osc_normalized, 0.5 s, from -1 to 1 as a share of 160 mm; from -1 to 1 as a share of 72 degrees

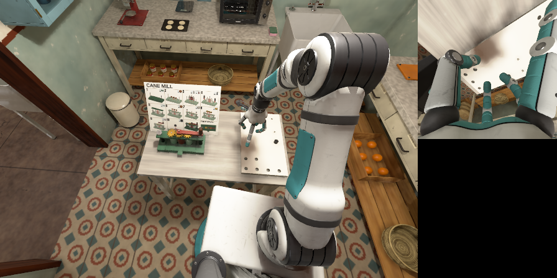R 548 90 164, -1 0 -100, 21 -98 0, 53, tips 0 -34 146, 113 -36 129, 20 28 146, -21 28 147, -111 -36 130. Base. Camera 8 201 926, 49 10 -87, 20 -98 0

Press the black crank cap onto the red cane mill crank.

[0.130, -0.609, -0.348, 0.000, 0.000, 0.000, 0.33, 0.000, 0.000, 0.000, 0.000, 0.000, 0.000, 0.000, 0.000, 0.000, 0.000, 0.000, 0.000, 0.000, 0.000, 0.000, 0.000, 0.000, 0.000]
